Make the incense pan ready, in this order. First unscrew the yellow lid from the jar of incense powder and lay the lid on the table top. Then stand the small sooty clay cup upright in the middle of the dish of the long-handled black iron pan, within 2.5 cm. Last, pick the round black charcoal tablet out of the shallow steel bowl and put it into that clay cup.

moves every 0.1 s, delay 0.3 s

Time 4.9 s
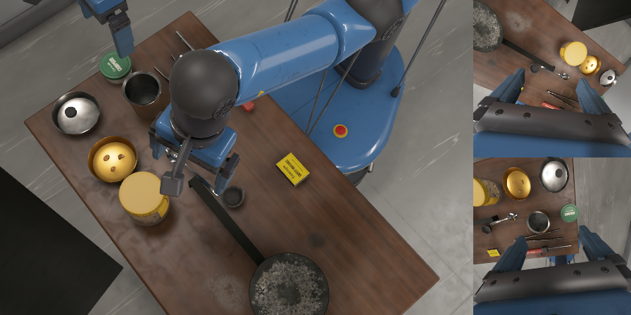C569 R447692380499600492437506577094e492662445 L484687318487599492413493550094e548659370

hold
R502498496498499502500 L499498500499500501500
R504495488495499505500 L498495500498501502500
R507491480491498508500 L495490500497502503500
R509487474488497511500 L491486500496503504500
R510487471487496513500 L487481500496504503500
R509487471487496514500 L482477501498505501500
R509486471486496513500 L479476502501505497500
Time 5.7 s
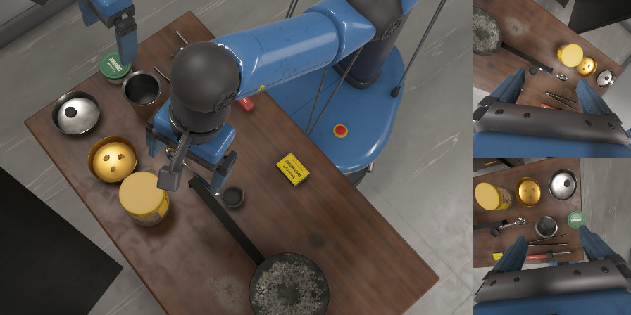C569 R450688370486596477433507574094e497665445 L480682318482598488416491553094e547659370

R509486471486496513500 L478477502503505495500
R509486471486497513500 L477476502503506494500
R510486472486497513500 L478476502504506493500
R510485472486496513500 L479477503504506492500
R511485472486496513500 L481478503504505493500
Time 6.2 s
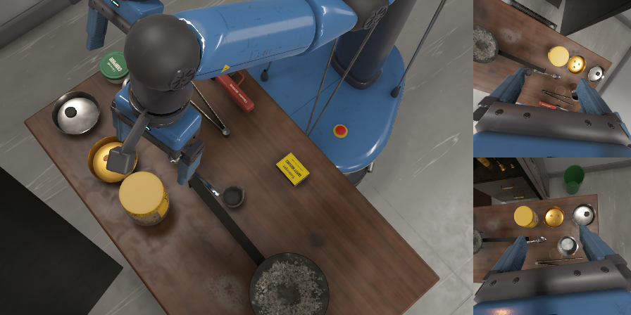C569 R455681354465581453426507567094e506669446 L469669318488599493421495561094e536644367

R511484472486496513500 L484482502504504494500
R511485472487496514500 L488486502503503496500
R511485472487496514500 L493492502501502498500
R512484472486496513500
R511485475487497511500
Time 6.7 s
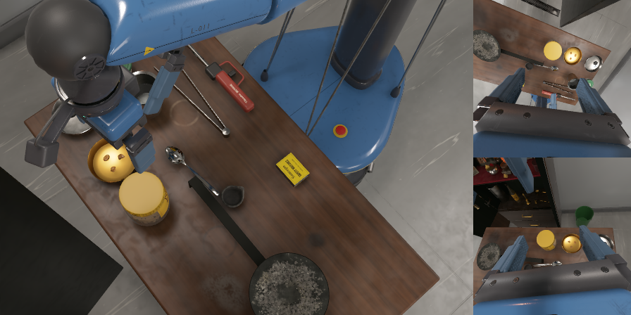C569 R460673340453559434420504560094e513672447 L460660320499600500426500567094e526617363

R509488480490497509500
R506492487494498506500
hold
hold
R499500501499500500500
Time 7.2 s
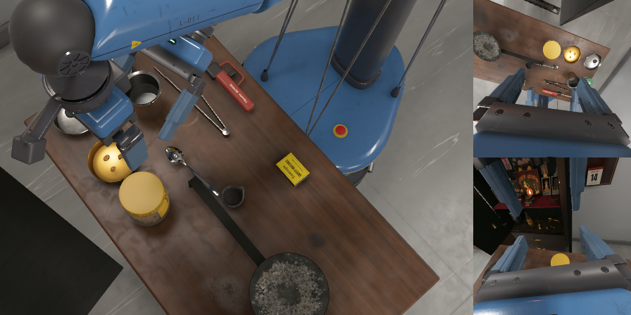C569 R465667328448535422417500555094e517672446 L460659320500600500426500568094e525615363

hold
hold
R501502500e500503500 L501502500e500502500
R501507500e500508500 L501507500e500507500
R500513500e500513500 L500513500e500512500
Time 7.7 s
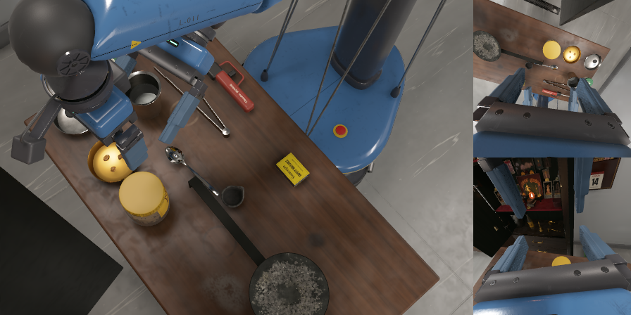C569 R465667328448534422417500555094e517672446 L460660320500600500426500568094e525615363

R500517501e500518500 L500517500e500517500
R500521501e500521500 L500521500e500520500
R500525500e500522501 L500525500e500523500
R500524500e500521501 L500524500e500522500
R500521500e500520500 L500521500e500521500
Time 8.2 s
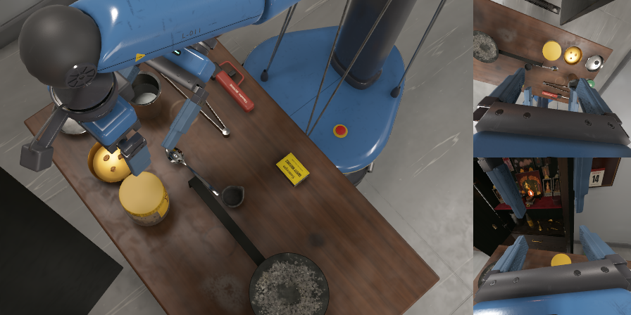C569 R465676328448534422417500555094e517680447 L460669320500600500426500568094e525623363

R500520500e500520500 L501519501e500520500
R500520501e500520500 L501520501e500520500
R500519501e500520500 L500519500e500519500
R500519500e500520500 L500519500e500519500
R501519500e500520499 L500519500e500519500
